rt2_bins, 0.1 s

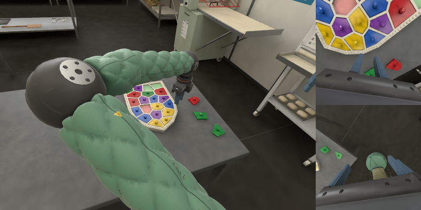R 638 68 307, 0 0 -100, 0 -100 0, 110. L 677 551 77, 0 1 -100, 95 -30 0, 32. Base. Camera 58 520 615, 70 15 -69, 28 -96 8

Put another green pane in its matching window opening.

0 128 128 128 128 128 128 0 123 111 128 128 129 126 181 128 128 128
